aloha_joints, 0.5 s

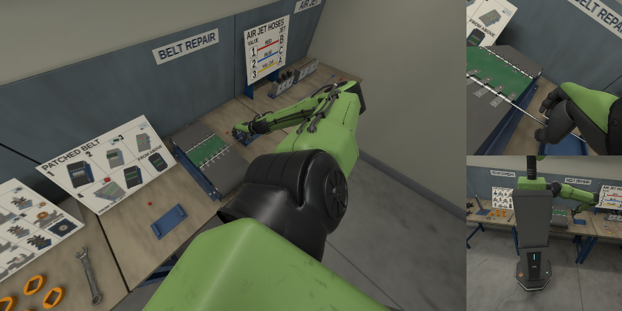R joints -45 79 91 -8 91, 370 -531 114, 12 3 -99, 97 -23 11, 33, tips 14 23 125, 24 70 126, 7 70 126, -10 40 66. Torso joints 803. Base. Head -56 56. Camera 90 -59 766, 31 -46 -83, -83 -56 0
[-0.793, 1.383, 1.593, -0.143, 1.585, 0.34, 0.014, 0.023, 0.125, 0.024, 0.070, 0.126, 0.007, 0.070, 0.126, -0.010, 0.040, 0.066, 0.803, 0.000, 0.000, 0.000, -0.978, 0.980]

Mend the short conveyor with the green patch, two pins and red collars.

[-0.701, 1.272, 1.295, 0.257, 1.542, 0.34, 0.014, 0.023, 0.125, 0.024, 0.070, 0.126, 0.007, 0.070, 0.126, -0.010, 0.040, 0.066, 0.804, 0.000, 0.000, 0.000, -0.978, 0.980]
